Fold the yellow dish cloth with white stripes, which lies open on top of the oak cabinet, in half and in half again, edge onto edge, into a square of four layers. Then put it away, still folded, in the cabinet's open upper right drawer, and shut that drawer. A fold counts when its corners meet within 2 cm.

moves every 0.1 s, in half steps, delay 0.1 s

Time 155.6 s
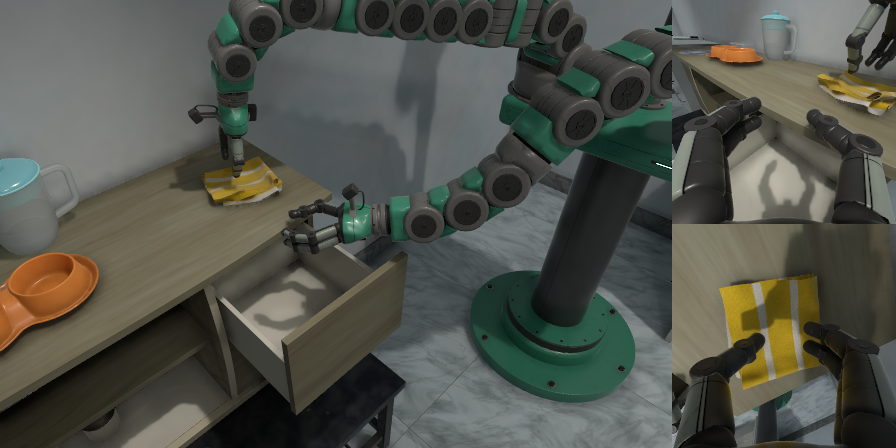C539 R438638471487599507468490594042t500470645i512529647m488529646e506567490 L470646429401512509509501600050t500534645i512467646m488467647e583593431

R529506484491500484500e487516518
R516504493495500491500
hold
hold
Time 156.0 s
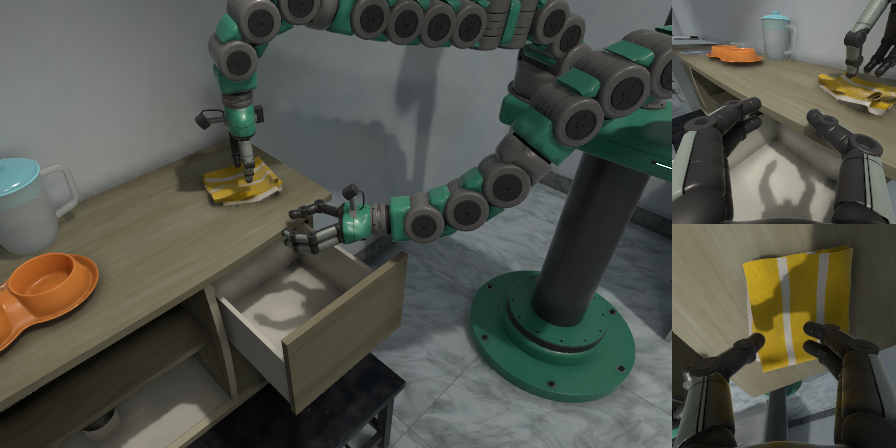C539 R444638468496600500468499595042t500470645i512529647m488529646e504569492 L470646429401512509509501600050t500534645i512467646m488467647e583593431

R500502500
hold
R500502500
R500512503
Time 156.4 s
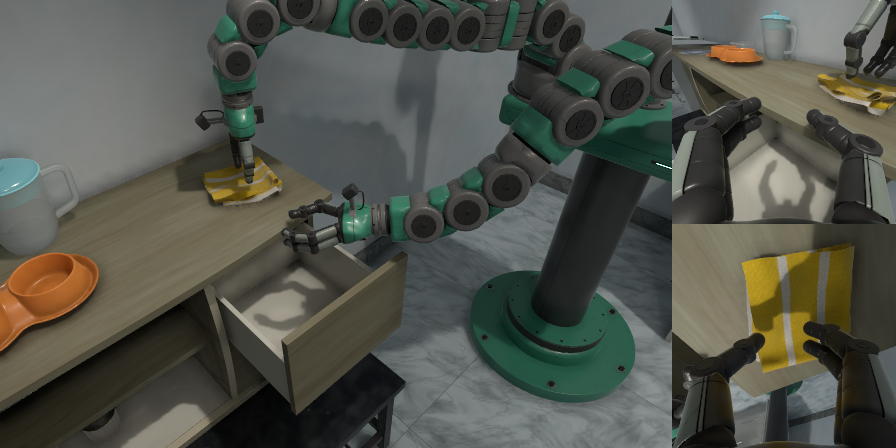C539 R443639468497600500468499595042t500470645i512529647m488529646e503571493 L470646429401512509509501600050t500534645i512467646m488467647e583593431

R500526503
R500536503
R497536503
R500528503
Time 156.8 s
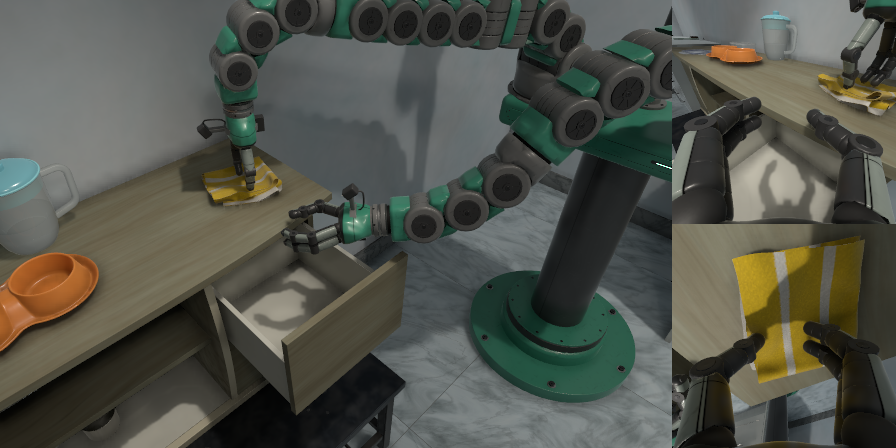C539 R443645468497600500468499595042t500470645i512529647m488529646e503571493 L470646429401512509509501600050t500534645i512467646m488467647e583593431

R501518501
R499512499
R499510499
hold
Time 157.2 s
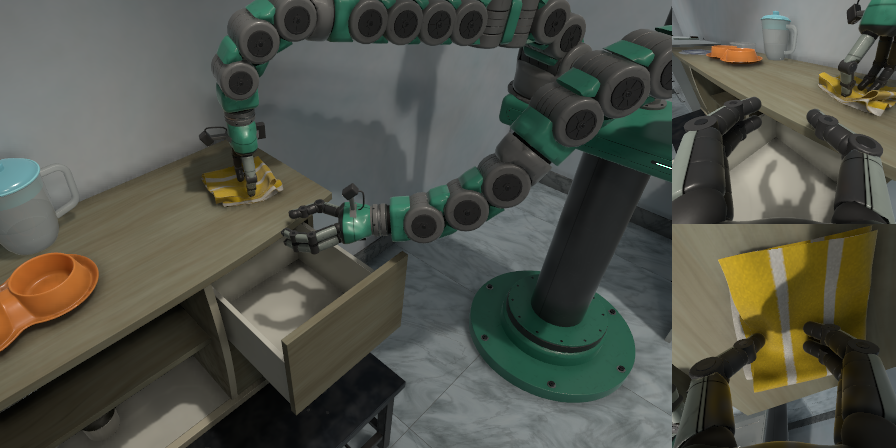C539 R443648469497600500468499595041t500471645i512529647m488529646e503571493 L470646429401512509509501600050t500534645i512467646m488467647e583593431

hold
Rt500504500i500496500m500496500
Ri500495500
hold
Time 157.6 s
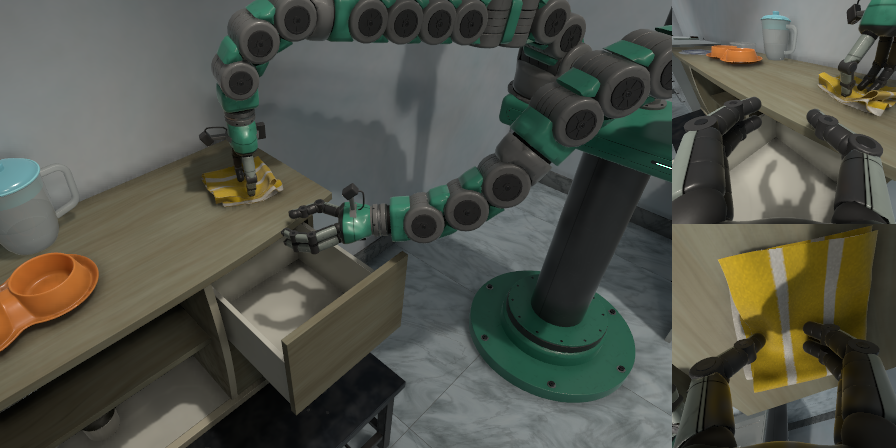C539 R443648469497600500468499595040t500471645i512528647m488528646e503571493 L470646429401512509509501600050t500534645i512467646m488467647e583593431

Rt500504500i500495500m500496500
R500506500i500495500
Rt500504500i500495500m500496500
Rt500504501i500495500m500496501
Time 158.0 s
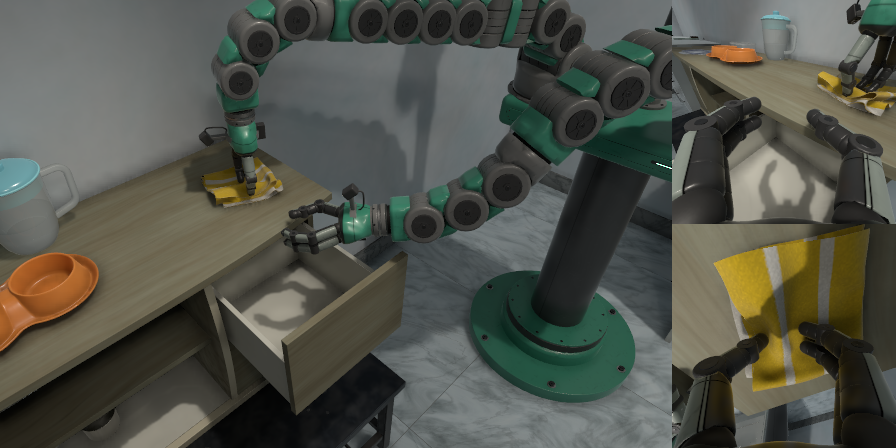C539 R443648469497600500468499595032t500475645i512523647m488525646e503571493 L470646429401512509509501600050t500534645i512467646m488467647e583593431

R500508500i500495500
Rt500504500i500495500m500496500
Rt500505500i500495500m500495500
R499508501t500505500i500495500m500495500
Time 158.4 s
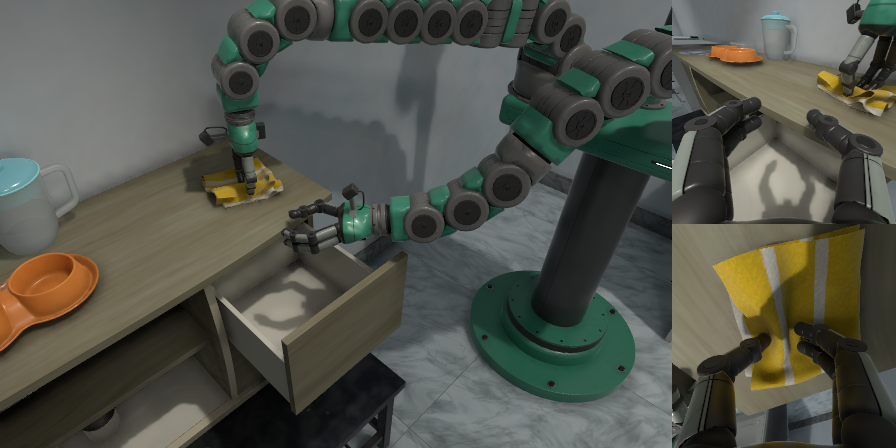C539 R443648469497600500468499595025t500477646i512518647m488522646e503571493 L470646429401512509509501600050t500534645i512467646m488467647e583593431

Rt500505500i500495500m500496500
Rt500505500i500495500m500496500
Rt500505500i500494500m500496500
Rt500505500i500494500m500496500
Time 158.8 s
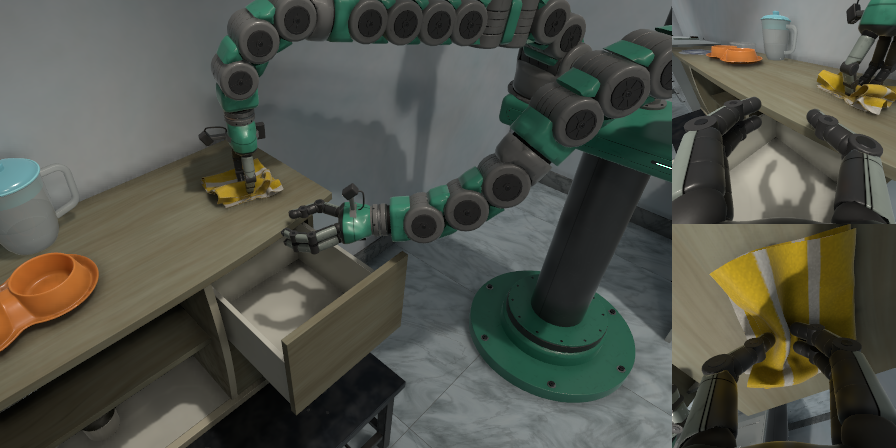C539 R443648469497600500468499595016t500482645i512514647m488517646e503571493 L470646429401512509509501600050t500534645i512467646m488467647e583593431

Rt500505500i500494500m500496500
Rt500505500i500494499m500496500
Rt500505500i500494499m500496500
Rt500500499i500494499m500496500
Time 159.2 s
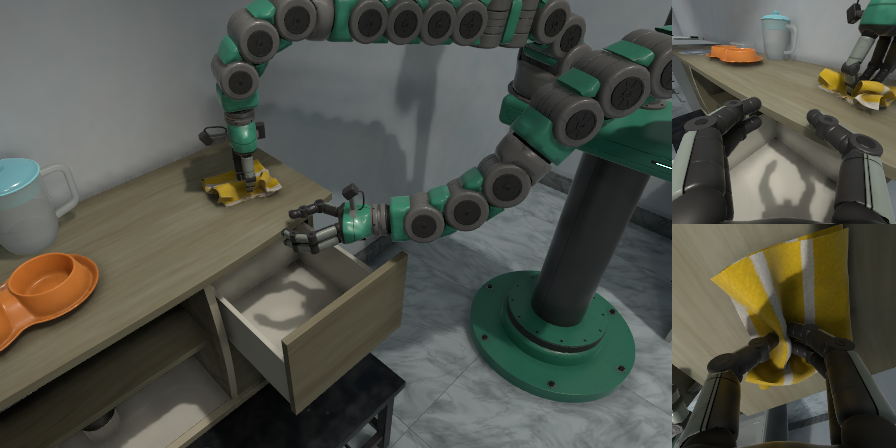C539 R443648469497600500468499595007t500487646i512509647m488513646e503571493 L470646429401512509509501600050t500534645i512467646m488467647e583593431

R501506501t500499500i500494500m500496501
Ri500494500m500496501
R501508499i500494499m500495500
Ri500498499m500494500
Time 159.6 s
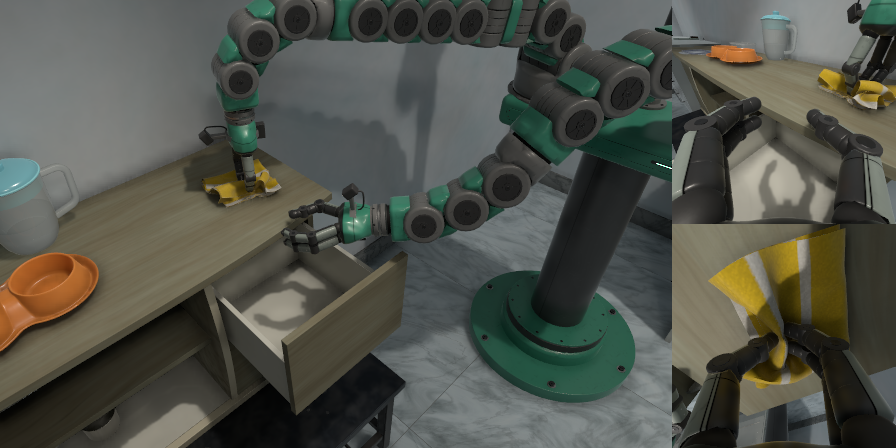C539 R443648469496600500468499595005t500485646i512505648m488509647e503571493 L470646429401512509509501600050t500534645i512467646m488467647e583593431

Rm500494500
R501508499m500494500
Rt500503499i500496499m500497499
Rt500509496i500491496m500494496
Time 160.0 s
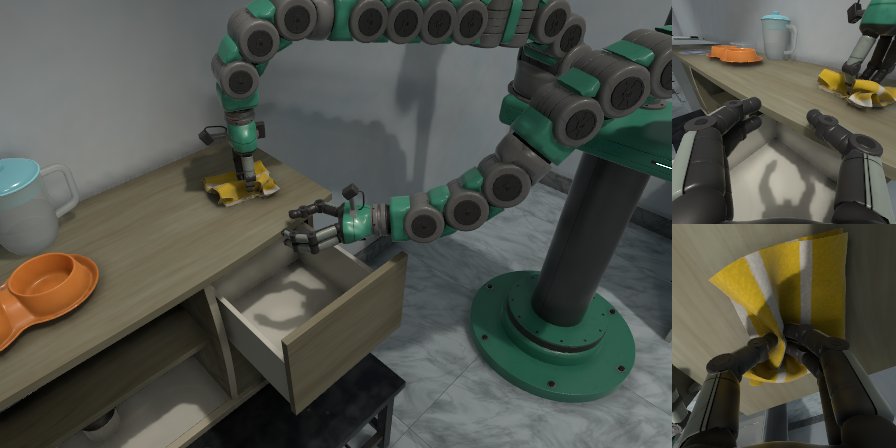C539 R443648469497600500468499595003t500485646i512505647m488505648e503571493 L470646429401512509509501600050t500534645i512467646m488467647e583593431

Rt500515493i500487494m500490494
R501506499t500516493i500486494m500488494
R501506499i500487494m500489495
hold
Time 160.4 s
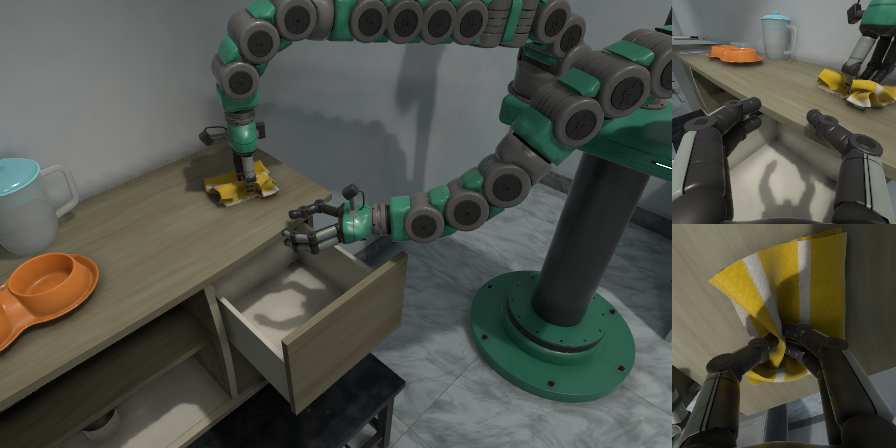C539 R443648469496600500468499595000t500486645i512504647m488504646e503571493 L470646429401512509509501600050t500534645i512467646m488467647e583593431

hold
R501508499
hold
hold
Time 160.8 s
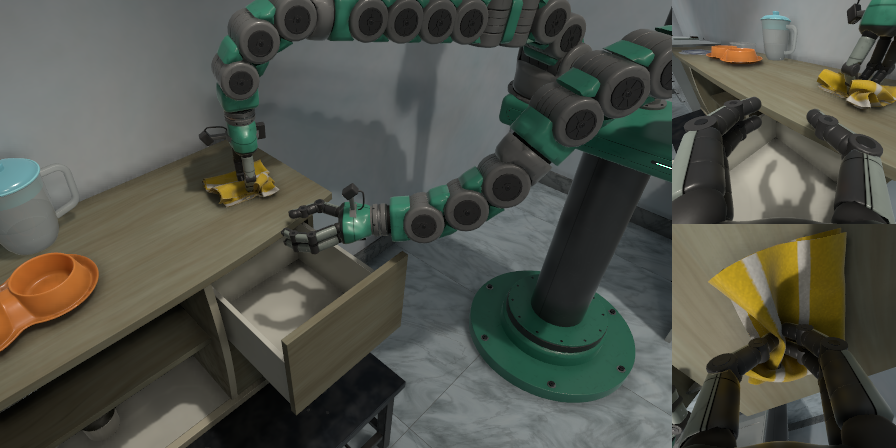C539 R443648469496600500468499595000t500486645i512504647m488504646e503571493 L470646429401512509509501600050t500534645i512467646m488467647e583593431

R501506499
hold
hold
R501508499
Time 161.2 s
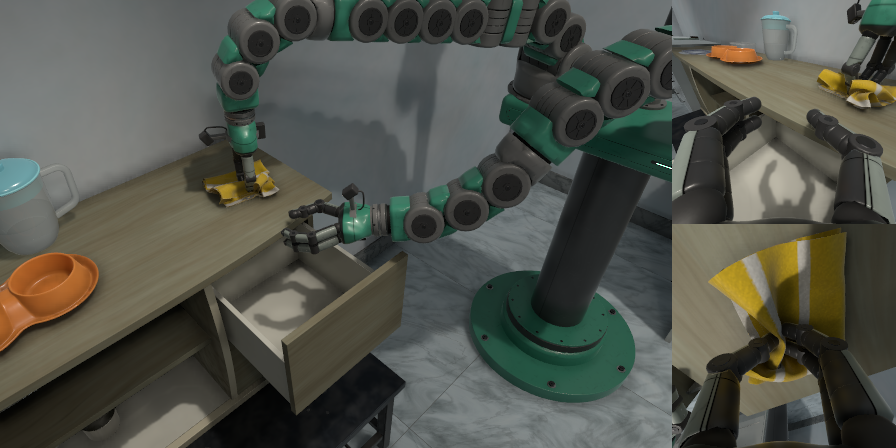C539 R443648469496600500468499595000t500486645i512504647m488504646e503571493 L470646429401512509509501600050t500534645i512467646m488467647e583593431

hold
hold
hold
R501506499
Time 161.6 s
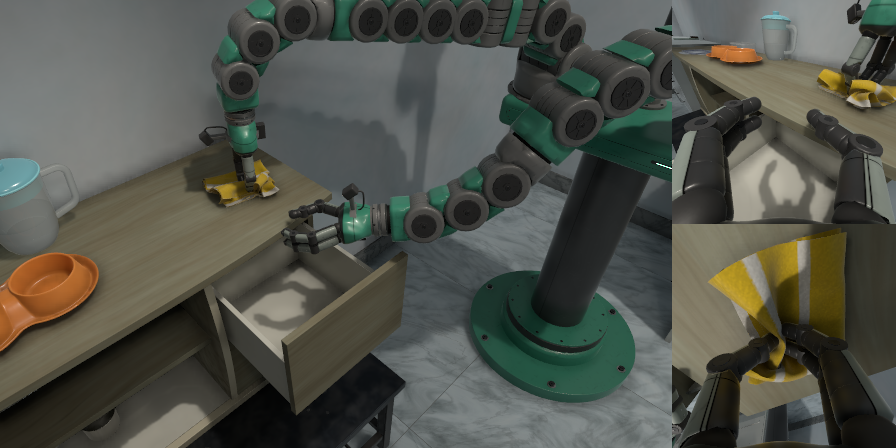C539 R443648469496600500468499595000t500486645i512504647m488504646e503571493 L470646429401512509509501600050t500534645i512467646m488467647e583593431

hold
hold
R500506500t500514494i500489495m500491496
R500506503t500503497i500502498m500503499
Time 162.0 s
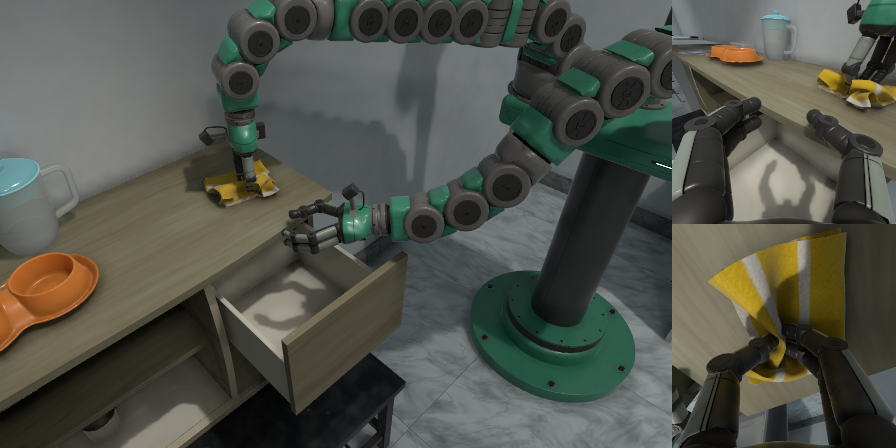C539 R443648469496600500468499595000t500486645i512504647m488504646e503571493 L470646429401512509509501600050t500534645i512467646m488467647e583593431

R498506504t500489500i500519500m500519501
R497506506t500482501i500521500m500526501
R498504507t500480502i500527501m500526501
R498504507t500482501i500523500m500523500
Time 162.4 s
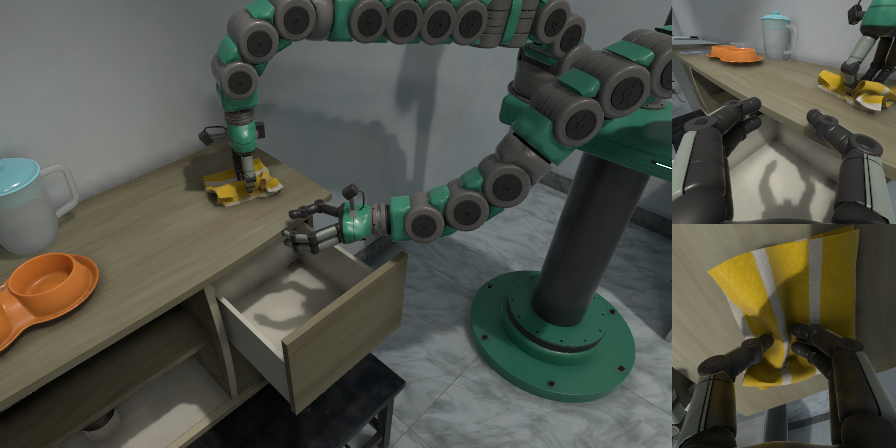C539 R443648470497600500468499595025t500477645i512518646m488520646e503571494 L470646429401512509509501600050t500534645i512467646m488467647e583593431

R498506507t500486501i500519500m500517500
R498506504t500490500i500513499m500512500
R498504504
R500504506t500506499i500493499m500494500
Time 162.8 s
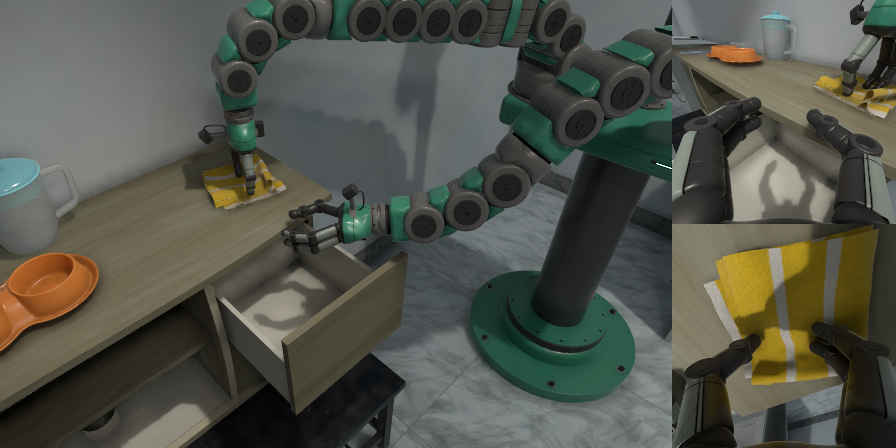C539 R442648471497600500468499595055t500466645i512539646m488537646e503571495 L470646429401512509509501600050t500534645i512467646m488467647e583593431

R498504507t500519496i500482498m500484498
R498504507t500530492i500473496m500476496
R498504507t500526492i500478496m500478496
R498502507t500514496
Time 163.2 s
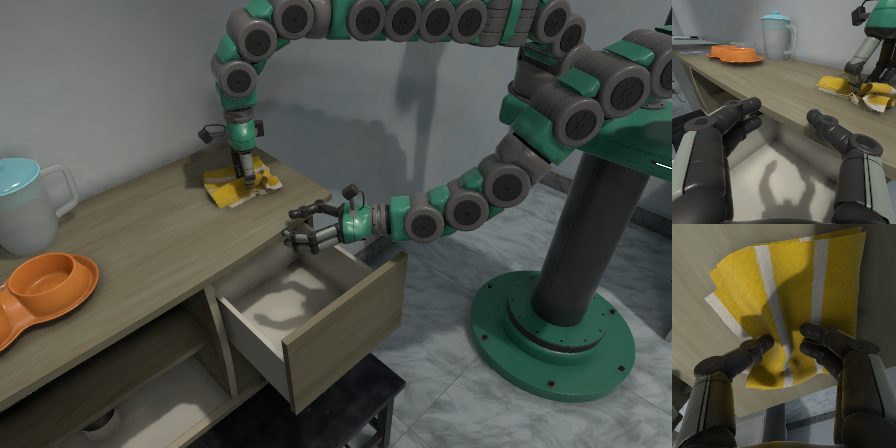C539 R442649472497600500468499595018t500486640i512521643m488521643e503571495 L470646429401512509509501600050t500534645i512467646m488467647e583593431

R498500507t500502501i500494500m500494500
R497502506t500496504i500500502m500500502
R498504504t500494505i500502503m500503503
Rt500494504
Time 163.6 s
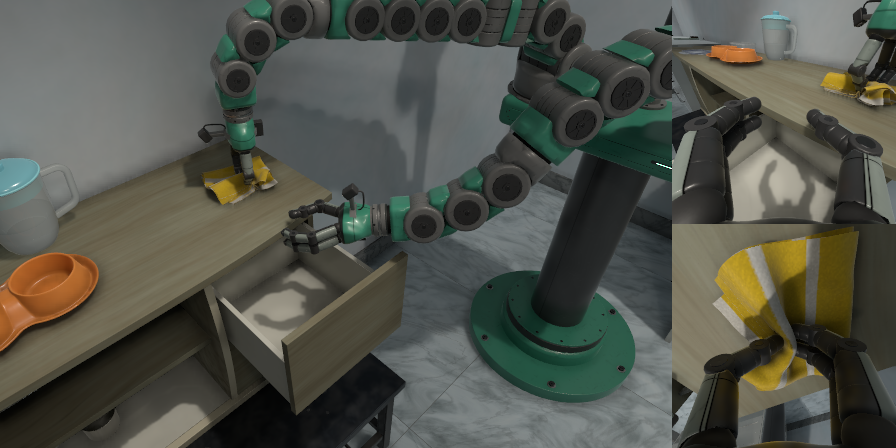C539 R442649473497600500468499595005t500491640i512513643m488513643e502571496 L470646429401512509509501600050t500534645i512467646m488467647e583593431

Rt500495503i500503502
Ri500503502m500504502
Rt500496502
hold
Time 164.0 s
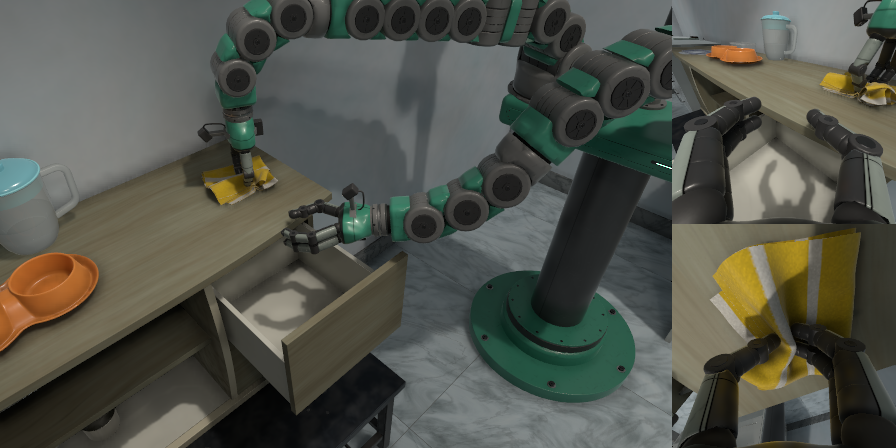C539 R442649474496600500468499595009t500488643i512514645m488514644e502571496 L470646429401512509509501600050t500534645i512467646m488467647e583593431

Rt500496502i500503501m500504502
Rt500491502i500507501m500508502
Rt500484503i500514502m500514503
Rt500481502i500516501m500517502
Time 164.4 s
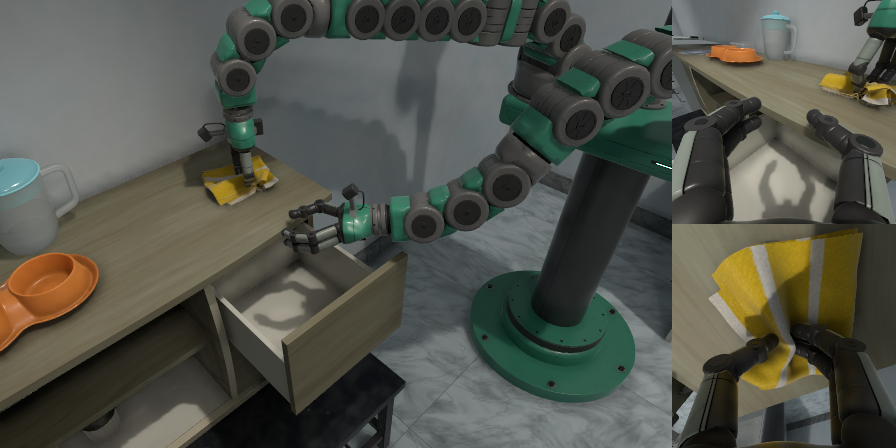C539 R442648474496600500468499595015t500484644i512517645m488516645e502570496 L470646429401512509509501600050t500534645i512467646m488467647e583593431

Rt500483501i500515501m500516501
Rt500485501i500512501m500514501
Rt500489501i500509501m500512501
Rt500491501
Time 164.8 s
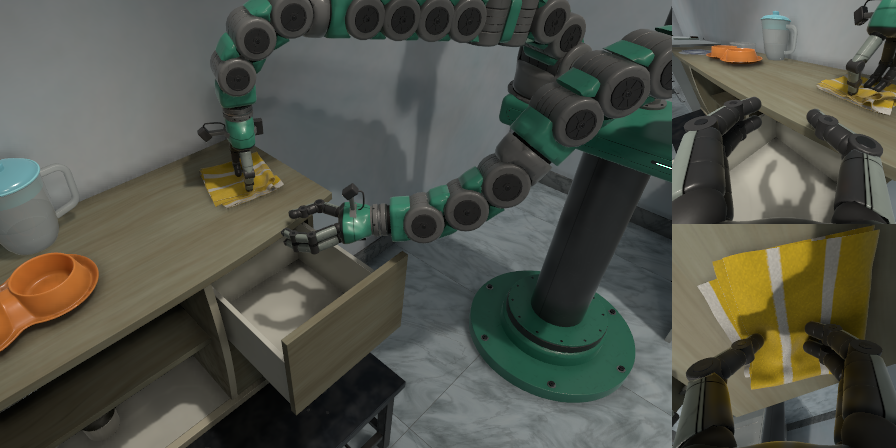C539 R442648474496600500468499595046t500468645i512531646m488530646e502570496 L470646429401512509509501600050t500534645i512467646m488467647e583593431

Rm500508501
R501506501t500497501i500501500m500502501
R501504501t500504500i500497500m500497500
R500504500t500509499i500493499m500492499
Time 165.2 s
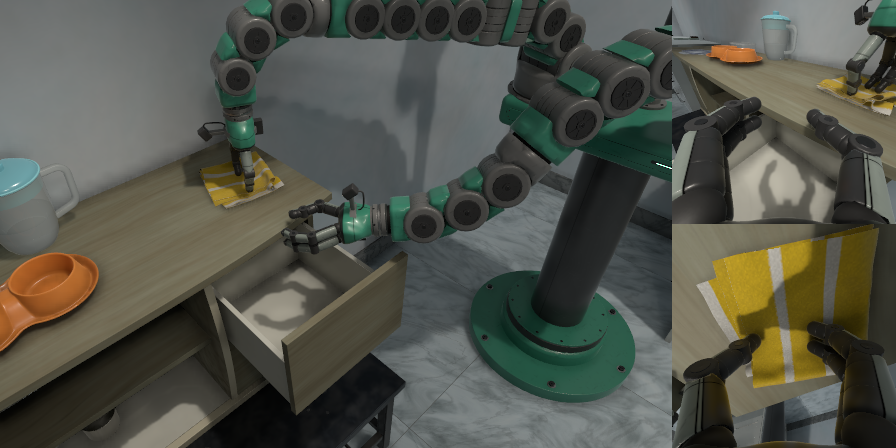C539 R442648474496600500468499595050t500466645i512533646m488534646e502570496 L470646429401512509509501600050t500534645i512467646m488467647e583593431

Rt500512498i500491499m500491499
R500502500t500509499
Rt500504500
Rm500497501
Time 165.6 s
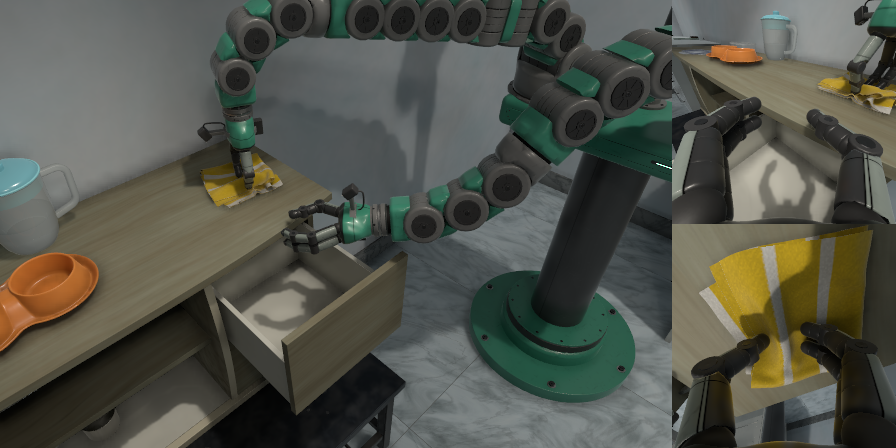C539 R442648474497600500468499595032t500476643i512525646m488526645e502571496 L470646429401512509509501600050t500534645i512467646m488467647e583593431

Rt500499501
Ri500499501m500499501
Rt500499501i500500501
R501502499t500499501
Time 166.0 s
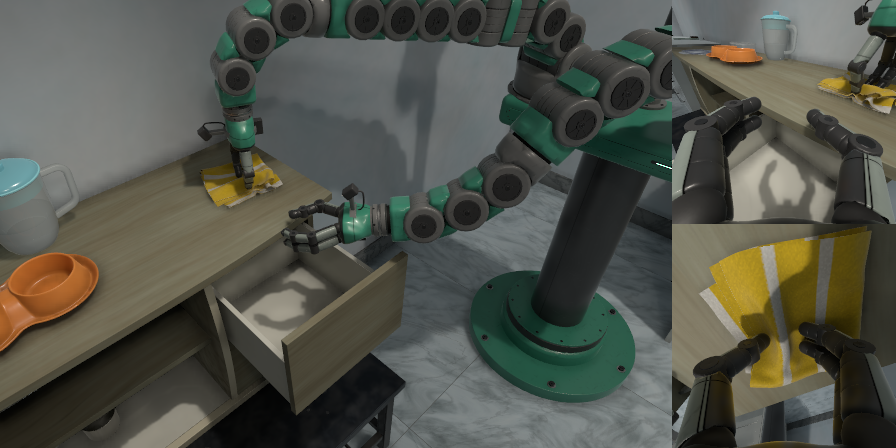C539 R441648474497600500468499595031t500476644i512524646m488524646e502571496 L470646429401512509509501600050t500534645i512467646m488467647e583593431

R502502496t500496501i500503500m500503500
R502504493t500491501i500507500m500507500
R503504492t500489500i500509500m500509500
R503502492t500490501i500509501m500508501
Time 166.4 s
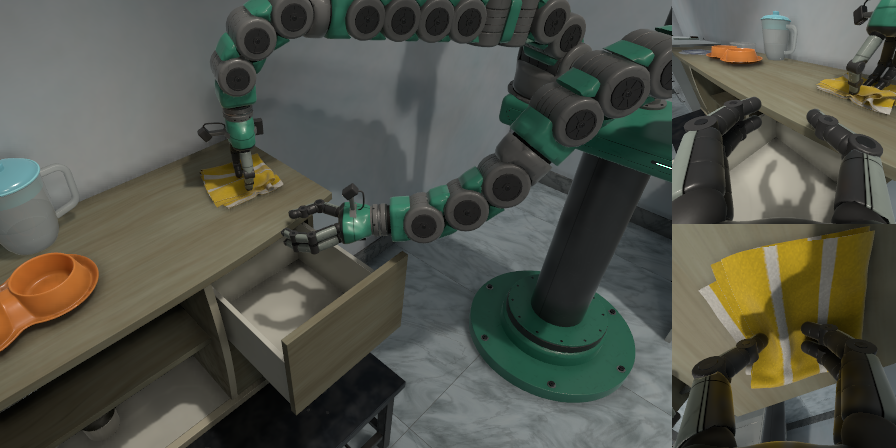C539 R442648473497600500468499595038t500472645i512528646m488528646e502571496 L470646429401512509509501600050t500534645i512467646m488467647e583593431

R502504493500502500500t500492501m500507501
R502504493t500494501i500505500m500505501
R502504493i500504500
R502504493t500494501i500504500m500504501
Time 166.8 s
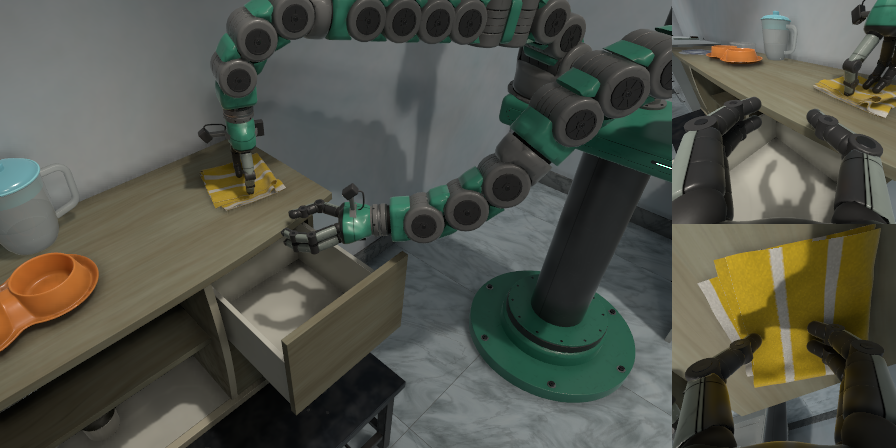C539 R442648472497600500469499595051t500466645i512534647m488534647e503571495 L470646429401512509509501600050t500534645i512467646m488467647e583593431

R502504496m500503500
hold
Ri500501500
hold
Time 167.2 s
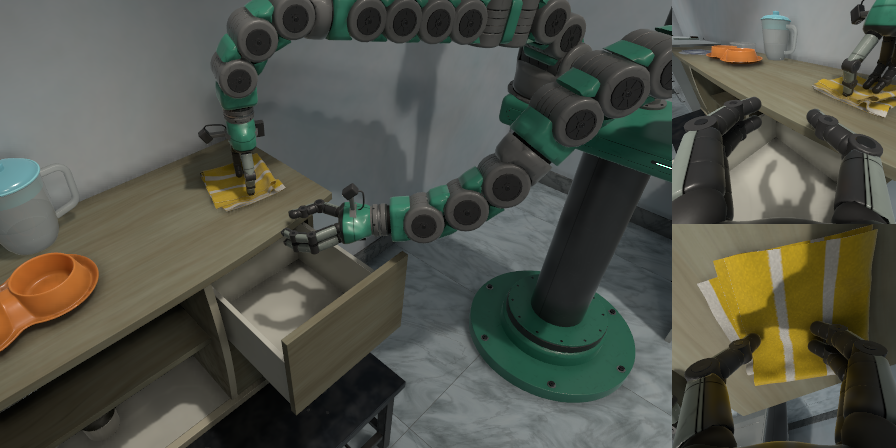C539 R443648471497600500469499595053t500465645i512536647m488535646e503571494 L470646429401512509509501600050t500534645i512467646m488467647e583593431

R500496500t500502500i500497500m500497500
R500480500t500504500i500495500m500496500
R495464494500500503500m500495500
R482452484495498510500t500504500i500495500m500495500
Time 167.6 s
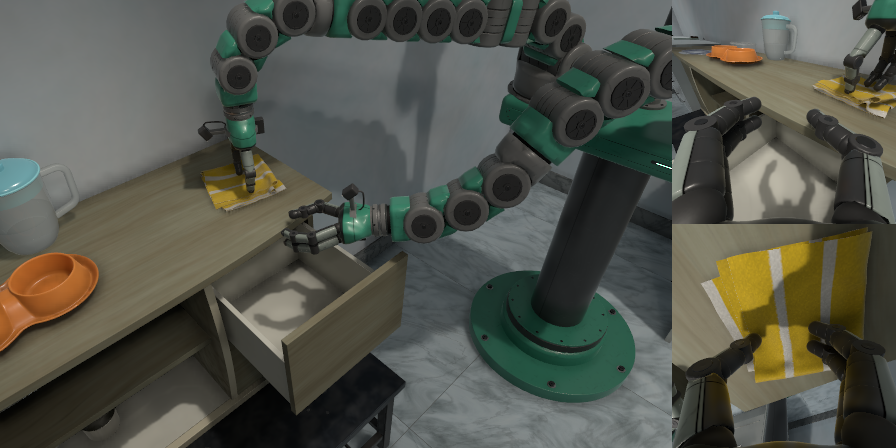C539 R443645471497600500469499595049t500467646i512534647m488533646e503570494 L470646429401512509509501600050t500534645i512467646m488467647e583593431

R471452472494498517500t500507498i500494499m500495499
R460466463491500525500t500501500i500499500m500499500
R455478458489500527500i500499500m500499500
R464486468491500522500m500500501
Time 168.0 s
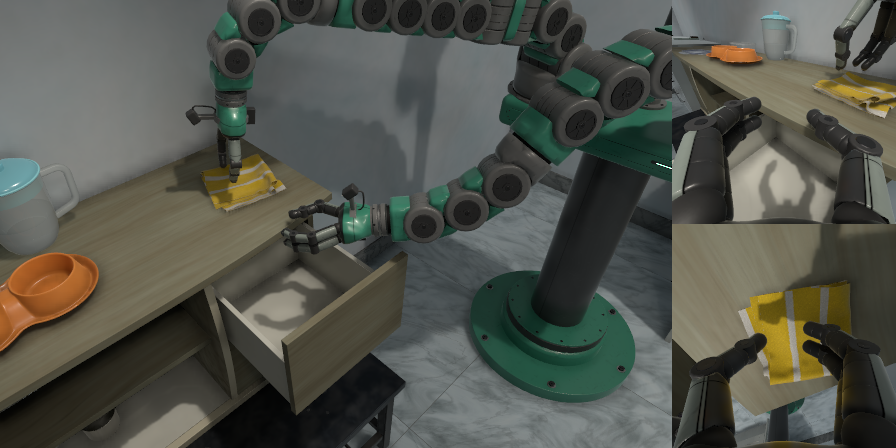C539 R435637464483598495468500595040t500472645i512529646m488529646e505566493 L470646429401512509509501600050t500534645i512467646m488467647e583593431

R477492481495500515500
R490496493497500508500
R499502499
hold
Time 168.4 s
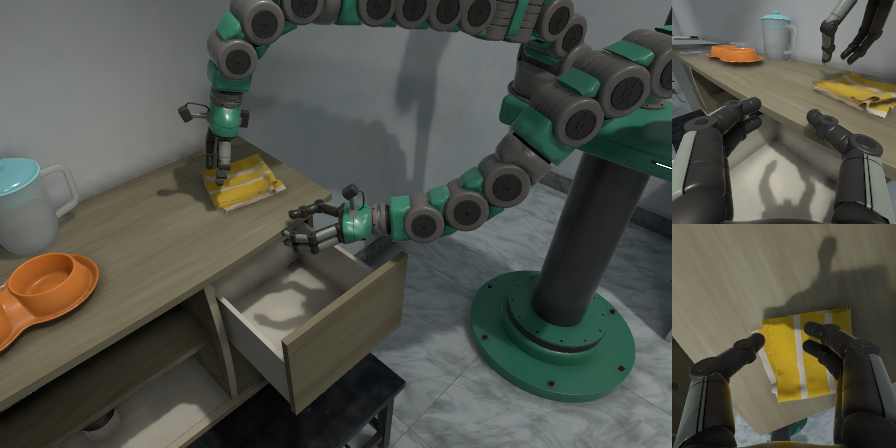C539 R431635461474596492468500595042t500470645i512529646m488529647e507563492 L470646429401512509509501600050t500534645i512467646m488467647e583593431

hold
R496508504504500504500
R490516507511498509500
R486524508521498513500
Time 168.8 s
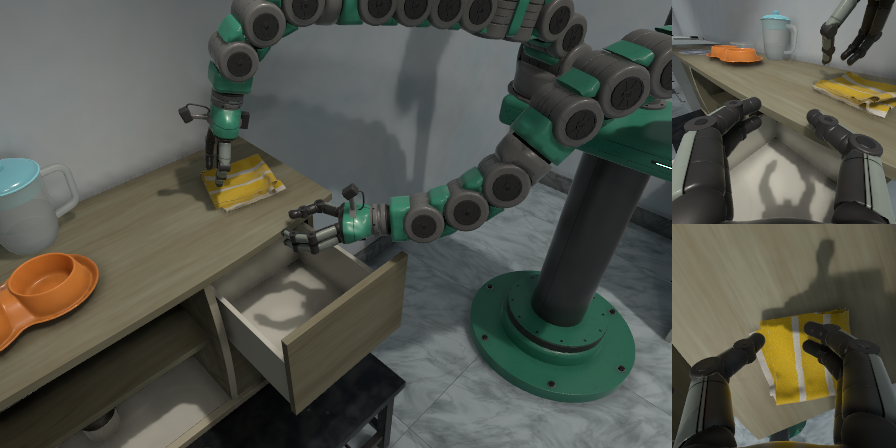C539 R430636461472596494468497595042t500470645i512529646m488529647e507563491 L470646429401512509509501600050t500534645i512467646m488467647e583593431

R484530512525500518500
R486532508522500515500
R489530505517498512500
R496528501510500507500
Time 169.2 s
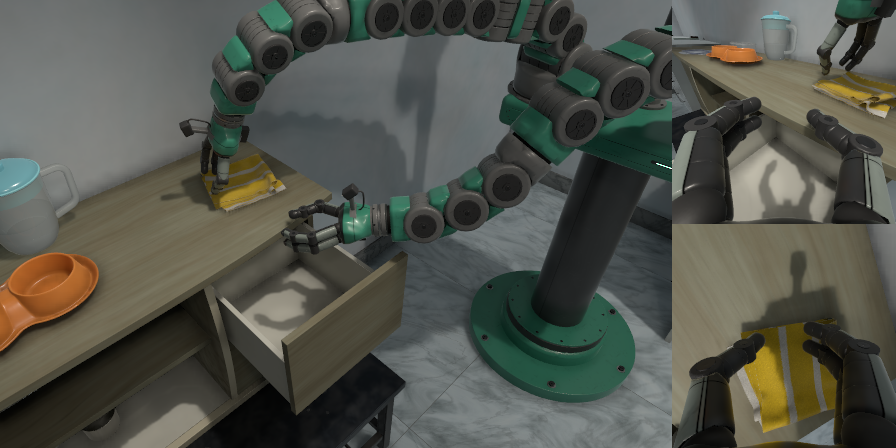C539 R426642464463592508469479593042t500470645i512529646m488529647e509567485 L470646429401512509509501600050t500534645i512467646m488467647e583593431

R503524497
R503514492
R503506486
R503504486
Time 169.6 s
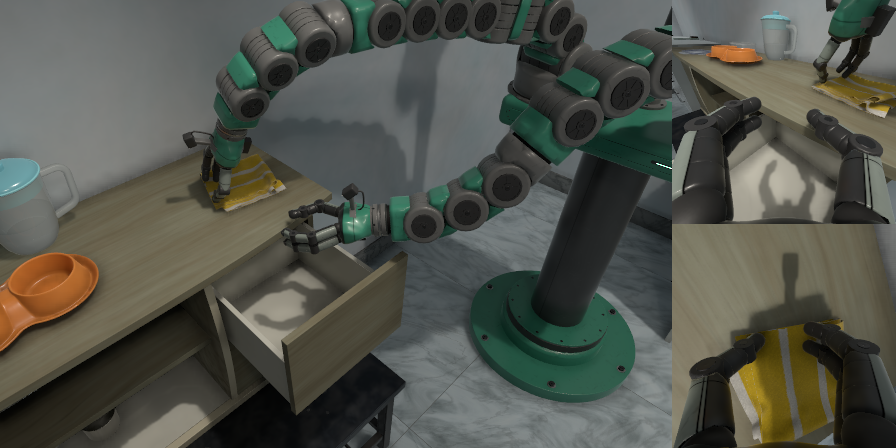C539 R427646463461591511469476592041t500470645i512529646m488529647e510570483 L470646429401512509509501600050t500534645i512467646m488467647e583593431

R503502489
hold
hold
R500502500t500498501
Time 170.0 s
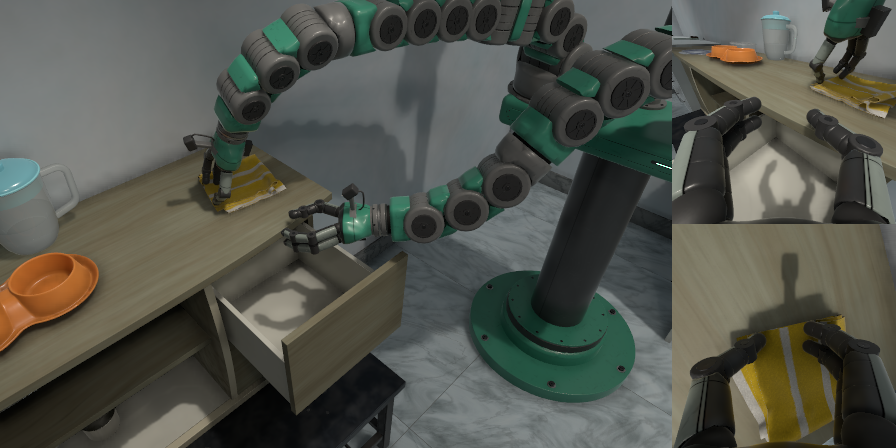C539 R427646461460591511469476592040t500471645i512529646m488529647e510571481 L470646429401512509509501600050t500534645i512467646m488467647e583593431

Rt500497501
hold
R500496497
R502492493t500496500
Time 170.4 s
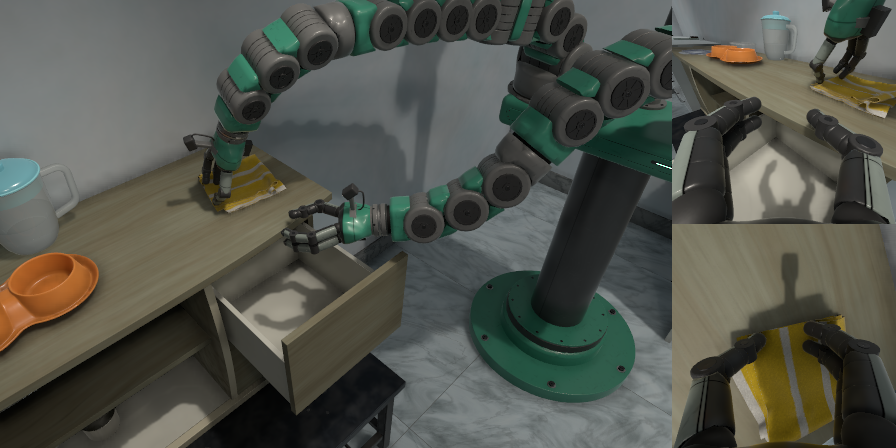C539 R427646461460591511469476592041t500471645i512529646m488529647e510571481 L470646429401512509509501600050t500534645i512467646m488467647e583593431

R503494489t500497500
R505500487t500500499
R505508490t500502500
R503512494
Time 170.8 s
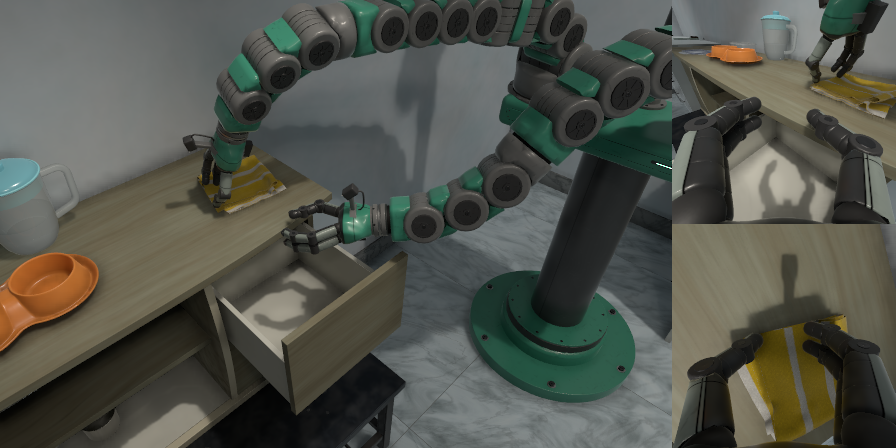C539 R428646458460591511469476592044t500468645i512529646m488529647e511571480 L470646429401512509509501600050t500534645i512467646m488467647e583593431

R501510499
R501506499
R504506496
R509506492
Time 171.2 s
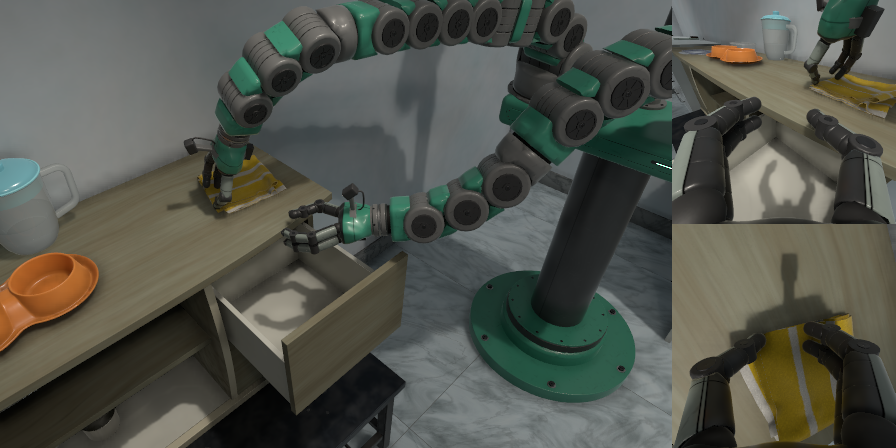C539 R428647458460591510469476592040t500471645i512529646m488529647e511572479 L470646429401512509509501600050t500534645i512467646m488467647e583593431

R512506489t500497501
R512504489
R506504492t500494501
R502504496
